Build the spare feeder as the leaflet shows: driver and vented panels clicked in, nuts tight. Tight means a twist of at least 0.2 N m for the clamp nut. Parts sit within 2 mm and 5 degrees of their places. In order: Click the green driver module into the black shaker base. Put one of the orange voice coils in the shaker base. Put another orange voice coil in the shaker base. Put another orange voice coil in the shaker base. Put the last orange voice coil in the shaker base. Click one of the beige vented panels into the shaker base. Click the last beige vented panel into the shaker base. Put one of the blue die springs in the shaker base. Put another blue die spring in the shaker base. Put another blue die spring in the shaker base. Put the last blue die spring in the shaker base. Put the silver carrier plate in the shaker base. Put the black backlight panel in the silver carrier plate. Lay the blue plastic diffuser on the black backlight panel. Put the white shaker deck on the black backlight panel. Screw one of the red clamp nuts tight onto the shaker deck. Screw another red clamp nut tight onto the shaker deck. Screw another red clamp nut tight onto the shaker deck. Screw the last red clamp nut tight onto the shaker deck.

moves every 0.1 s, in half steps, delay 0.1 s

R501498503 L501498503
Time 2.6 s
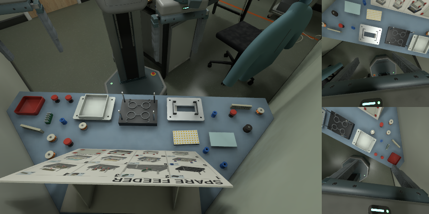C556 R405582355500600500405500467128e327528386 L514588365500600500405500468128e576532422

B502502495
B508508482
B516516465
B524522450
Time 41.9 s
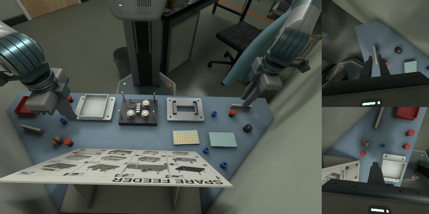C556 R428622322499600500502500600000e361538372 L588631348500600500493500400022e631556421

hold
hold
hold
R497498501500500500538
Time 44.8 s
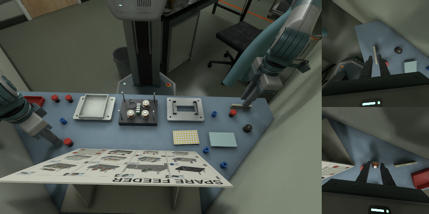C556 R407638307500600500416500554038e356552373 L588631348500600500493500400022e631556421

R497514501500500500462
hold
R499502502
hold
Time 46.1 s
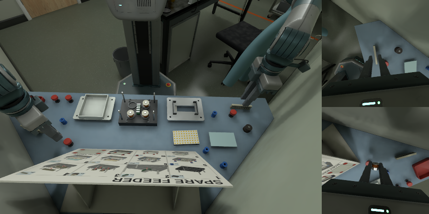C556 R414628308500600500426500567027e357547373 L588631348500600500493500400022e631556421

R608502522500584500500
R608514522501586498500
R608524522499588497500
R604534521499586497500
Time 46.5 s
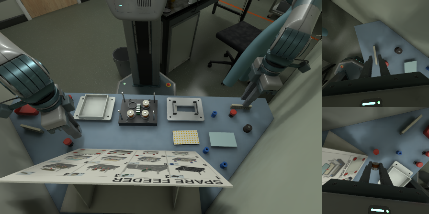C556 R431629311499600500464500593027e367545368 L588631348500600500493500400022e631556421

R592544518498572499500
R574552516500554500500
R548552511500534500500
R524546507
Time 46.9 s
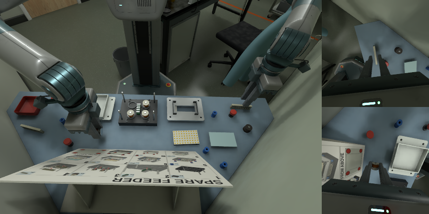C556 R446637314500600500502500600027e378548363 L588631348500600500493500400022e631556421

R509530504
R499518504
hold
hold
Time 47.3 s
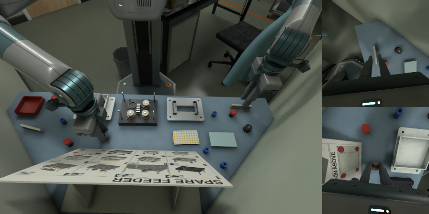C556 R448641314500600500507500600027e381552362 L588631348500600500493500400022e631555421

hold
hold
hold
R499502502500500500510
R499500502
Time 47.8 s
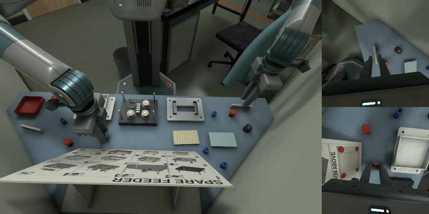C556 R448641314500600500507500600029e381552362 L588631348500600500493500400022e631556421

R499494502498500492500e488498504
R499490502498500482500
R498492503497500464500
R499494502497500447500
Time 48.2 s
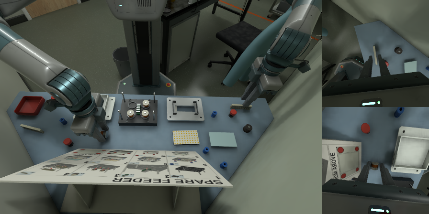C556 R448641314505600499507500600037e379551363 L588631348500600500493500400022e631556421

R501496503495500432500
R500494500494500422500
R500494500493500421500
R498494499494502426500
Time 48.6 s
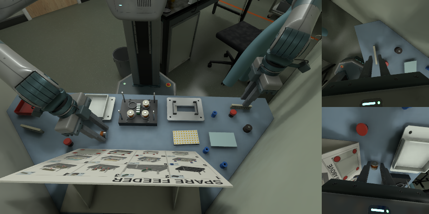C556 R449641315541591498507499600037e361561370 L588631348500600500493500400022e631556421

R498494499494502441500
R496496499496502456500
R497498501496500473500
R499500502498500484463
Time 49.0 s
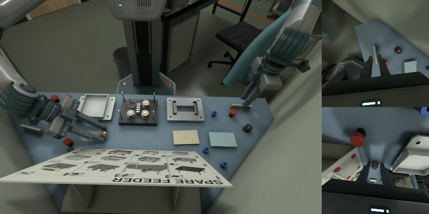C556 R449640314567574495507500600037e349575380 L588631348500600500493500400022e631556421

hold
hold
R499498502
hold
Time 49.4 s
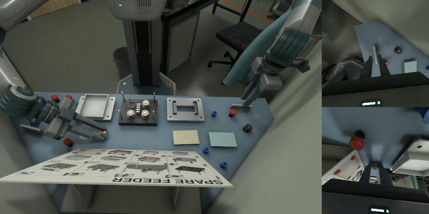C556 R449640314570571495507500600027e347578382 L588631348500600500493500400022e631556421

R499492502500500507500
R499488502502500518500
R501484503503500536500
R501482503503500553500e554404445
R498484503504500570500
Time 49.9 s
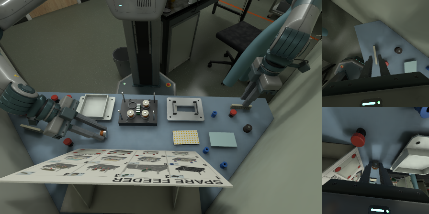C556 R449640314564576496507500600027e349574380 L588631348500600500493500400022e631556421

R494486501506500581500
R493488500506500588500
R493490500507500591500
R493494500506500593500
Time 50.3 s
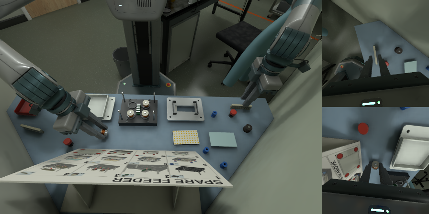C556 R449638315529596499507499600027e364556368 L588631348500600500493500400022e631556421

R492496502504500594500
R493498503504500594500
R494500501506500593500
R496502502506500585500
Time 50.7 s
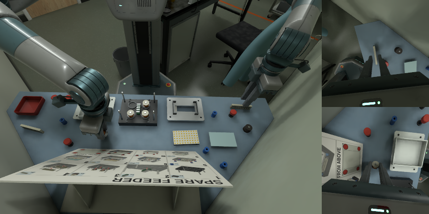C556 R448638314478597502507499600027e395547359 L588631348500600500493500400022e631556421

R498504503505500575500
R499508504503498560500
R501510506503498543500
R501508506501498527500
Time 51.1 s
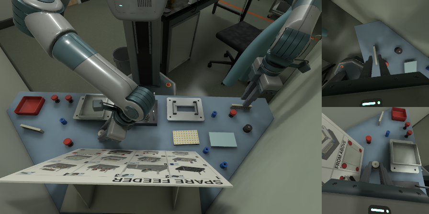C556 R447639314439579505508500600027e425552358 L588631348500600500493500400022e631556421

R499506504
hold
hold
hold
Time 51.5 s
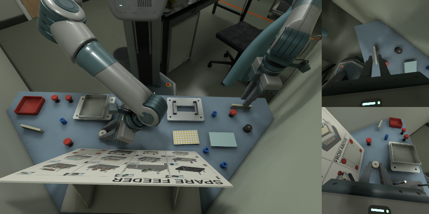C556 R448640314429570505507500600027e434557360 L588631348500600500493500400022e631556421

R498502503500500500511
R499500502
R499498502498500492500
R499496502499500480500
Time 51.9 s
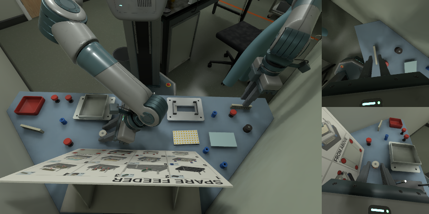C556 R448640314429570504507500600038e435557360 L588631348500600500493500400022e631556421

R498496503497500464500
R498498503497500447500
R499498502495500432500e343450494
R501498503496502420500
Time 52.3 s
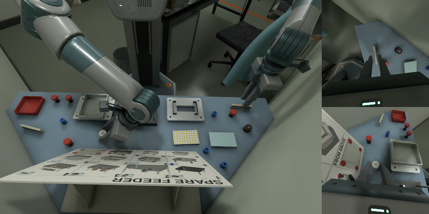C556 R448640314441580503506501600038e423552358 L588631348500600500493500400022e631556421

R502498504496502420500
R503498502495502425500
R503496502497500440500
R503498502497500455500
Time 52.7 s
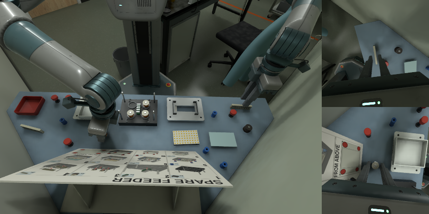C556 R448641314479598501507501600038e395547359 L588631348500600500493500400022e631556421

R502498504499500473500
R501500503498500484462
R499498502500500493500
hold
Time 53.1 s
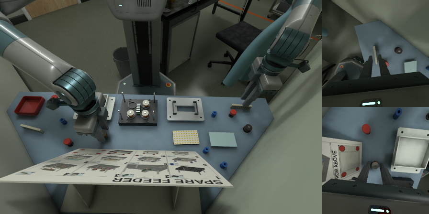C556 R448640314498600500507500600036e382549362 L588631348500600500493500400022e631556421

hold
R499498502
R498486503
R498470503
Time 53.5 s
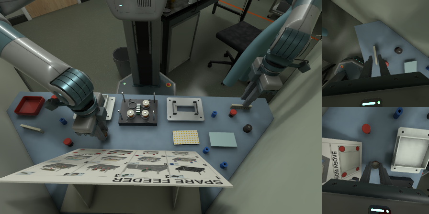C556 R448640314500600500507500600026e381550362 L588631348500600500493500400022e631556421

R501440506
R508416513
R523398530500498500500
R538394552
